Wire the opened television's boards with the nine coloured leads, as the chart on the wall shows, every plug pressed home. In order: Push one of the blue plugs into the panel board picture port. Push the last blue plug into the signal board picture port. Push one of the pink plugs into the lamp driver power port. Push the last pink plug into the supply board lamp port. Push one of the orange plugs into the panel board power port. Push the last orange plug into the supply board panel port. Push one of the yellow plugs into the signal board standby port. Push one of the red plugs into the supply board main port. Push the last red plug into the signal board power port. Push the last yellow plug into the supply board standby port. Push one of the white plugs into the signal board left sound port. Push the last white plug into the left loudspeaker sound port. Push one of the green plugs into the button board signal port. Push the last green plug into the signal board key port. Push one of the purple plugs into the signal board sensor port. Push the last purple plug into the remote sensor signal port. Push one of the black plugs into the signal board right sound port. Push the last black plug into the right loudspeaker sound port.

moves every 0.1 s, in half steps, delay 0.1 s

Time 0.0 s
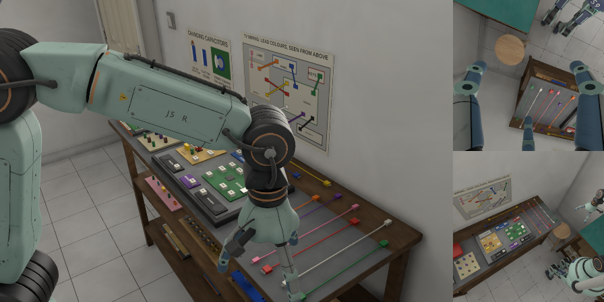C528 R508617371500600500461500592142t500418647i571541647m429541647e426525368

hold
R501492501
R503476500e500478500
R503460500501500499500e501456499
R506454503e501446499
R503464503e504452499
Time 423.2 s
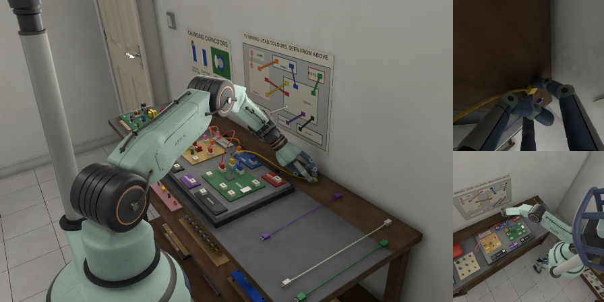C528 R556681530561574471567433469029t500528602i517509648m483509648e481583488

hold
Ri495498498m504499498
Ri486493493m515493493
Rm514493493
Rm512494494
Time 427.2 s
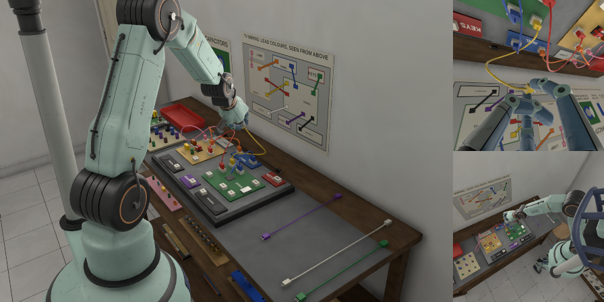C528 R501634546525580555453460579022t500528602i513503646m486504646e457524455

R440496519475456489500
R431500520470448482500
R435504520469446478500
R445506515470450472500
R449508515471452467500
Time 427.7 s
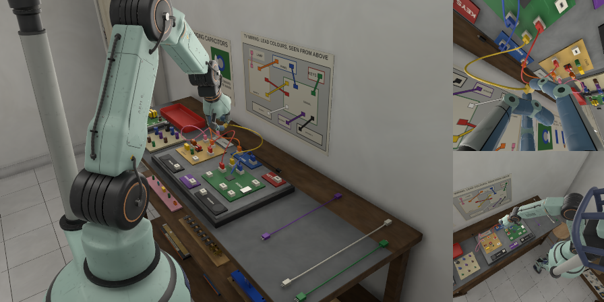C528 R485634551517589542419489557022t500528602i513503646m486504646e453525458

R452512515474454464500
R452516515475456462500
R455518516475460459500
R457520516477460455500
R457526516479458454500
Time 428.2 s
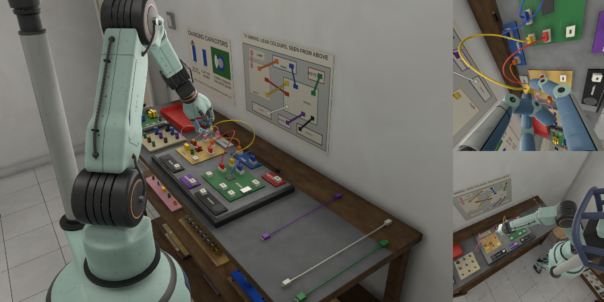C528 R473637554533589531406528520022t500528602i513503646m486504646e444529466

R459532515482458454500
R460538517483458453500
R463544517485460452500
R470554517487464458500
R479562518488470467500
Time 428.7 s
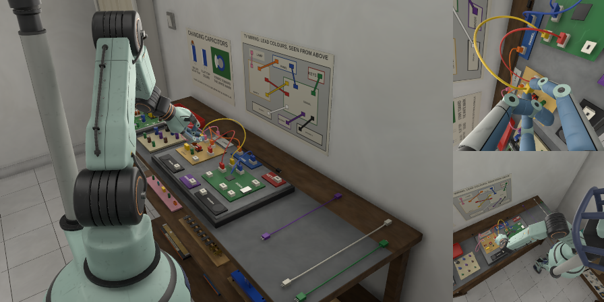C528 R462648559559572535432568474022t500528602i513503646m486504646e433537477

R488560511492482479500
R496552505494492492500
R498532501
R498510501
R500500500500500500500
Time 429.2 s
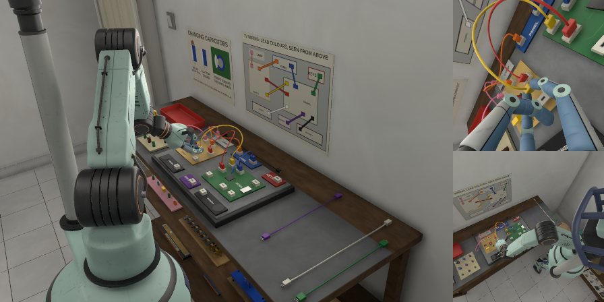C528 R460660561564567538445574462022t500528602i513503646m486504646e428548487

R500500500
R500500500
hold
R493500497501502502500
R484502495505504504500
R477504492508506504500
R476506490509506506500
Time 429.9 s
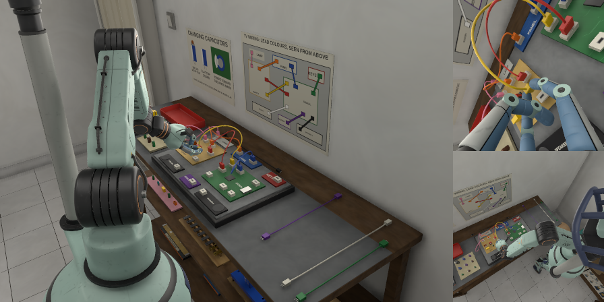C528 R458660561564567538443574464022t500528602i513503646m486504646e427548487

R481506491506504505500
hold
hold
hold
R498502501
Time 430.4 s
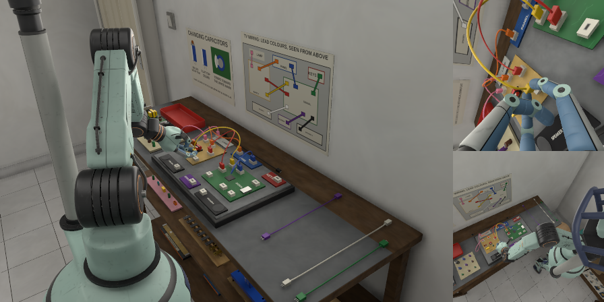C528 R454661559563567539440574469022t500528602i513503646m486504646e426548486

R496506501
R498510504
R500512507
R500508507
R501504504
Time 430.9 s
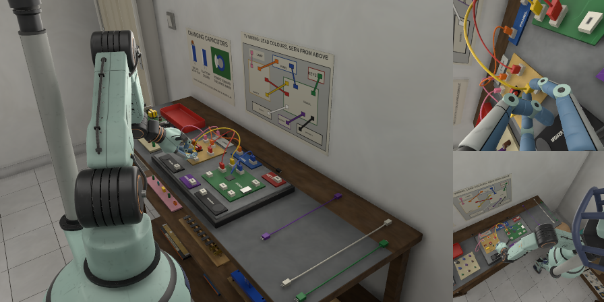C528 R454663561563567539440574469022t500528602i513503646m486504646e425550488

R501504504
R500506503
R498508501
R499510498
hold
